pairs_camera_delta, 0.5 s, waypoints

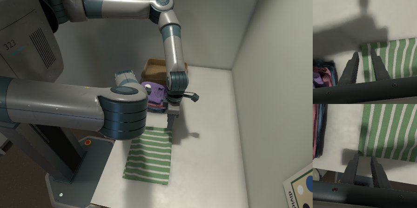R -108 88 883, 5 71 70, -13 70 -70, 31. L 65 94 873, -6 70 71, -7 71 -70, 32. Base. Camera 772, -1 -67 -74

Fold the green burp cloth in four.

R: position x=+6 y=+17 z=+32 rotation rx=-0.2 ry=-1.5 rz=+0.4 | L: position x=+6 y=+28 z=+21 rotation rx=-0.1 ry=+2.3 rz=+0.9 | base forward=+0 left=+0 turn_left=+0.0
